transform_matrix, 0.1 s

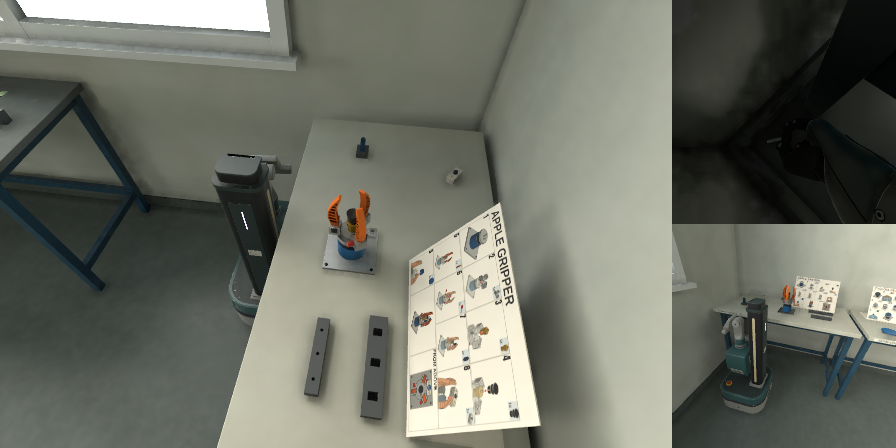R 432 -690 38, 61 -23 -76, -79 -32 -53, 0, tips 33 78 95, 30 111 121, 5 40 64, -10 38 59, -22 38 54. Base. Camera -793 -380 1653, 60 9 -79, 14 -99 -1
matrix: 0.122 -0.785 0.607 0.432 -0.917 -0.323 -0.233 -0.690 0.379 -0.529 -0.759 0.038; gripper: 0.000; thumb: 0.033 0.078 0.095; index: 0.030 0.111 0.121; middle: 0.005 0.040 0.064; ring: -0.010 0.038 0.059; little: -0.022 0.038 0.054
base: 0.000 0.000 0.000

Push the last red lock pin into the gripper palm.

matrix: 0.134 -0.774 0.619 0.434 -0.920 -0.329 -0.212 -0.685 0.367 -0.541 -0.756 0.038; index: 0.028 0.109 0.122
